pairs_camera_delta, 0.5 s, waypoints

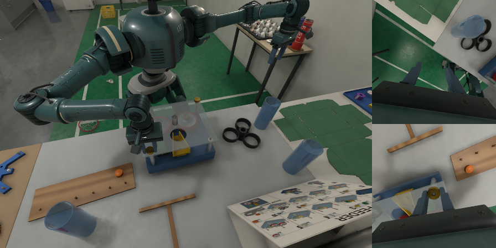R -133 93 616, -1 65 76, -99 12 -12, 29. L 428 -313 805, -1 65 76, -81 43 -39, 60. Base. Camera 693, 1 -65 -76

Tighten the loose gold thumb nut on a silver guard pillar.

R: position x=+0 y=+0 z=+0 rotation rx=-0.6 ry=+36.1 rz=+41.8 grip=-28 | L: position x=+0 y=+0 z=+0 | base forward=+0 left=+0 turn_left=+0.0
